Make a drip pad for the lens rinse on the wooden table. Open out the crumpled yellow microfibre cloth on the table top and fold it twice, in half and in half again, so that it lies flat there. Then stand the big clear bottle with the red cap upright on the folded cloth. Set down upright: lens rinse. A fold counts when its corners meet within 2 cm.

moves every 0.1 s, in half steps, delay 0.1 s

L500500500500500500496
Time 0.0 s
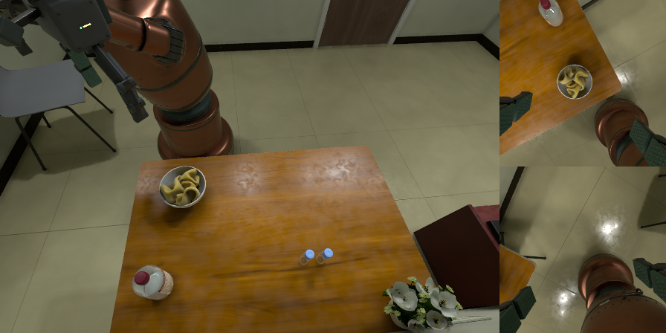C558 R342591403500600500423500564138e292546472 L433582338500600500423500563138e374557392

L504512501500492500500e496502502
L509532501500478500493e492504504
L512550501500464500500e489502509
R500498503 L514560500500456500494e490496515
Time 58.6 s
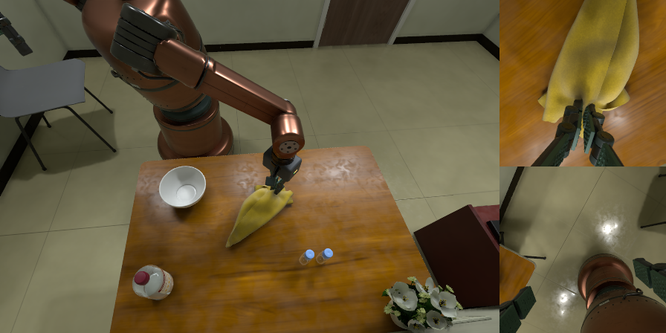C558 R342591403500600500423500564138e292546472 L520676342501600499426501567004e444567365

L506478495500506500500
hold
L500498500
hold
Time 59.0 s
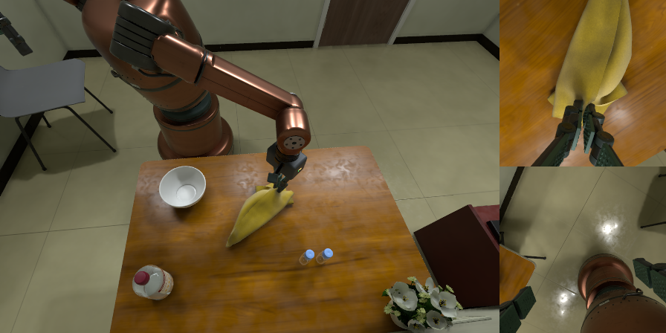C558 R342591403500600500423500564138e292546472 L521671341500600499430501571004e444567366

hold
L511486488500508500500
L525472476500516500500
L539458459500526500500
L550456450500530500500
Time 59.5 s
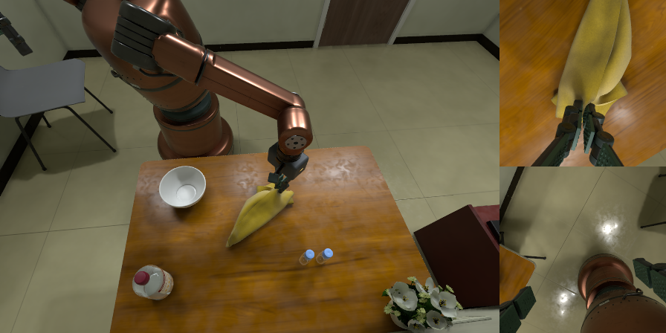C558 R342591403500600500423500564138e292546472 L523669339500600499432501574004e445567366

L556466442498536499500
L557482440497538498500
L557506440495540494500
L555524439493540493500e566532510
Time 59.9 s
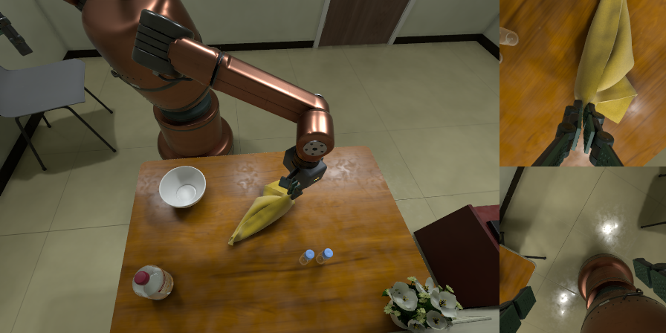C558 R342591403500600500423500564138e292546472 L533663328501600499451501587004e457572366

L549538444493538493500e565534512
L543546450491534491500
L535552461490530490500
L529554466490526490500
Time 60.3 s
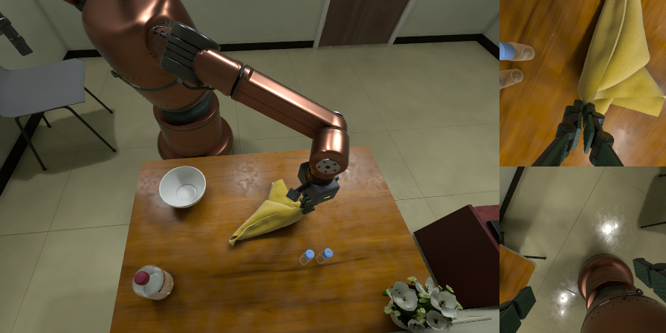C558 R342591403500600500423500564138e292546472 L541669320503600496469505595004e466577368

L521554473490522490500
L518550478491520491500
L510534485
hold
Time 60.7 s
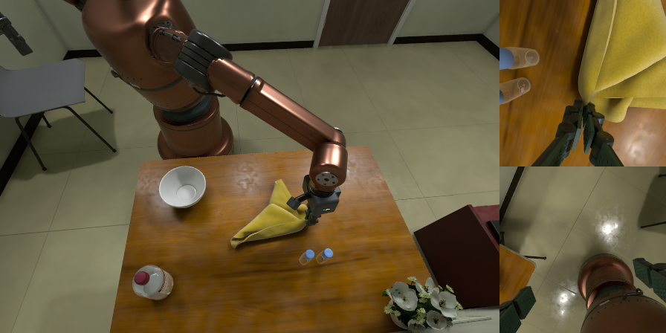C558 R342591403500600500423500564138e292546472 L546679314508599490484511598004e472582369

hold
hold
L499500502498500499522
hold
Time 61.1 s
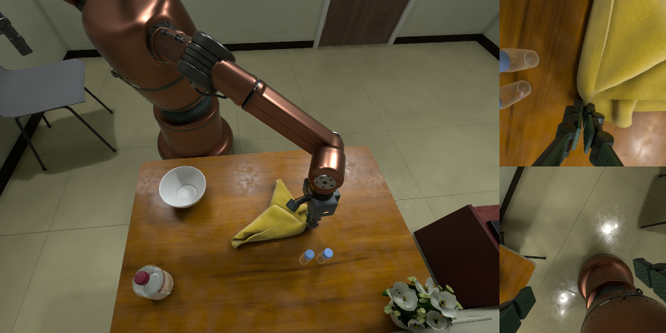C558 R342591403500600500423500564138e292546472 L546680314509599489485512598004e472582369

hold
hold
L502498501
hold
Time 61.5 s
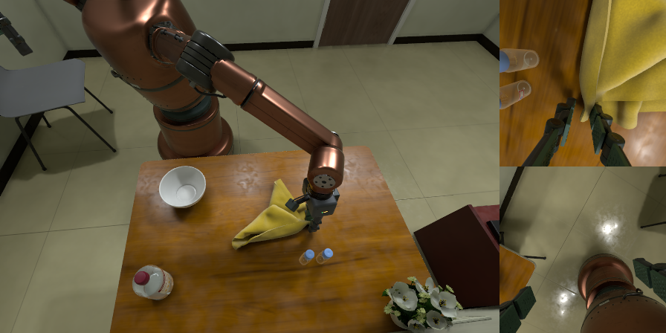C558 R342591403500600500423500564138e292546472 L546680314509599488485513598026e472582369

hold
hold
L499492502500500500504
L499470502
L499446502500500500512
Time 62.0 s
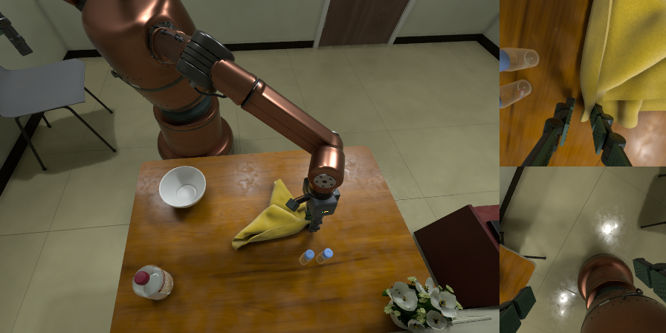C558 R342591403500600500423500564138e292546472 L546680314509599488485513598030e472582369

L496424509502496501500
L489416522502492501523
L482424539502482504500
L475436553505472506530
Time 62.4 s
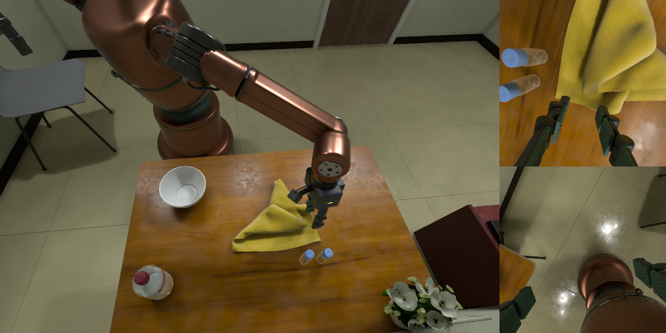C558 R342591403500600500423500564138e292546472 L544666317509599489481512597050e465575369

L472446564507466507500
L470452567507464507531
L468454570506464509500e456464503
L468454573506464509530
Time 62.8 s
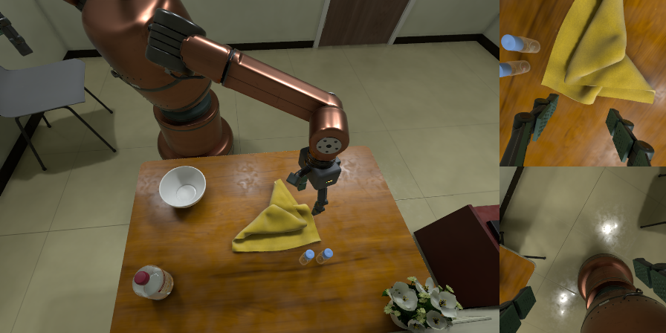C558 R342591403500600500423500564138e292546472 L540658326507600493463509593081e458570368

L468452573506464509500
L469454571507464507526
L470456567507466507500
L473462559507470507500
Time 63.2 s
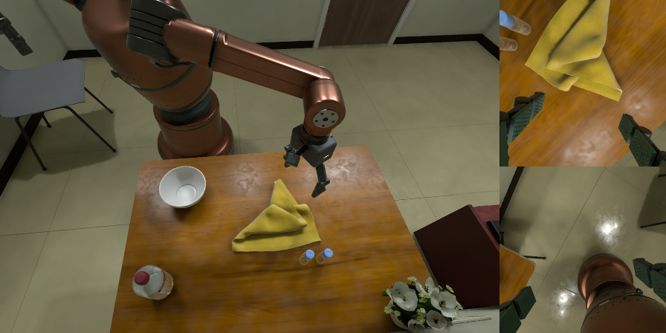C558 R342591403500600500423500564138e292546472 L534649340503600497442504581120e449564369

L482474539505480506500
L491488520
hold
hold
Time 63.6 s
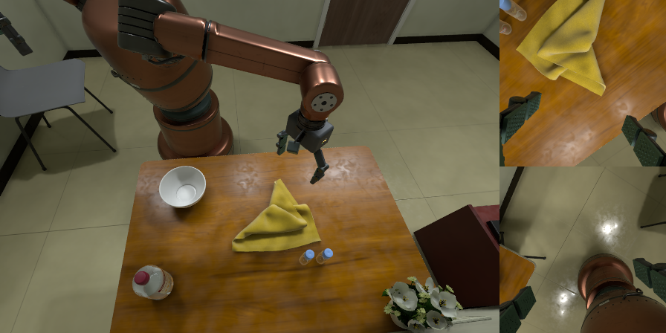C558 R342591403500600500423500564138e292546472 L532646345501600499435501576120e447563369

hold
L505514482496494502487
L512530459495486504470
L518548437493478507500
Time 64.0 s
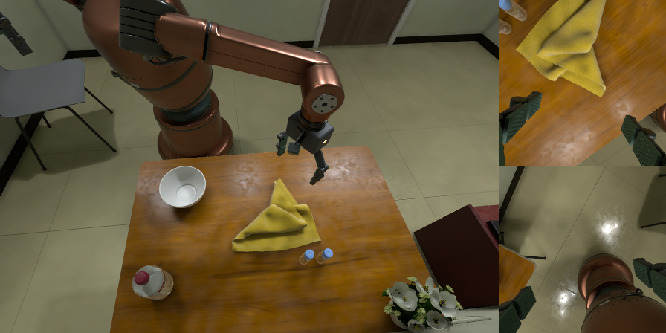C558 R341591403500600500423500564138e292546472 L532647343500600499433501575116e447563369

L520556426491474506461
L519558421490472507500
L520558419488472506462
L522558417488472506500
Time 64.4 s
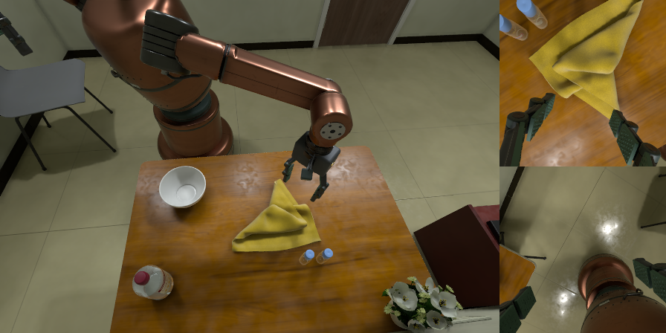C558 R342591403500600500423500564138e292546472 L536658329496600494421501562077e458572367

L522560420488470506463
L521560422488470506500
L519560428488472506479
L515560444490480503500
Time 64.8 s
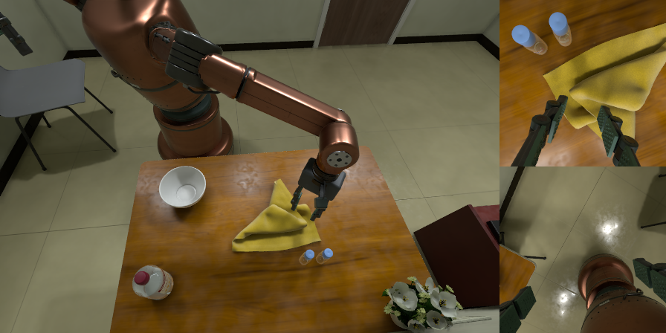C558 R342591403500600500423500564138e292546472 L539669315493599487412500547041e469581368

L511558464
L505556482496496499500
L502552494497498500500
L501536498
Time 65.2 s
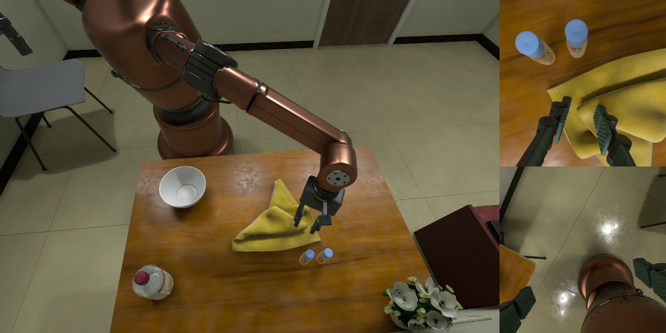C558 R342591403500600500423500564138e292546472 L541679311493599484410500543038e474587369

L500518500
hold
hold
hold
hold
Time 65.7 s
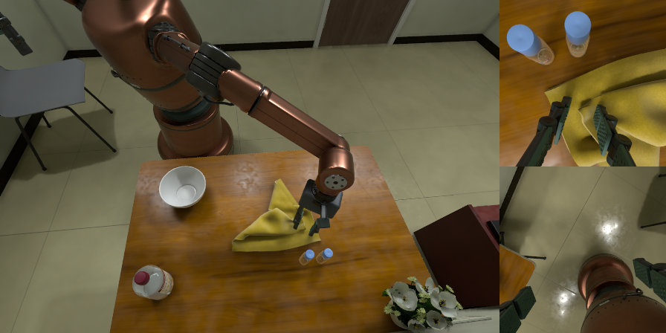C558 R342591403500600500423500564138e292546472 L541681311493598484410500543038e475588369

L500504500498500499490
L500504500498500499490
L500504500500500500490
L502504501500500500490
L502504501500500500472
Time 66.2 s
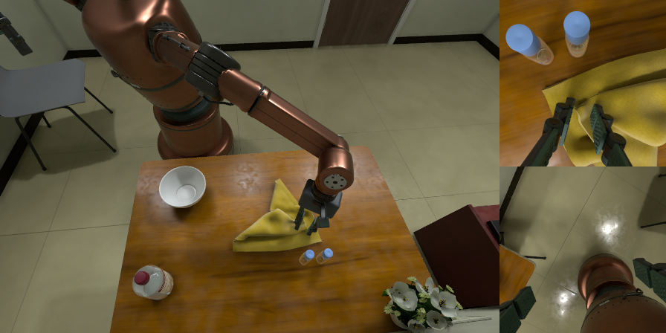C558 R341591403500600500423500564138e292546472 L541681310493598484410500543027e475587369

L502502501
hold
hold
hold
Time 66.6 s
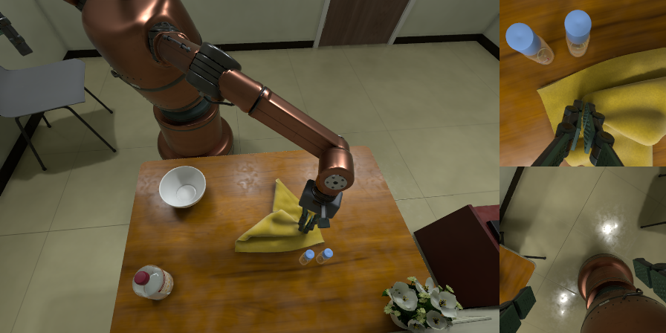C558 R342591403500600500423500564138e292546472 L541681311493598484409500543004e476588369

hold
hold
hold
hold
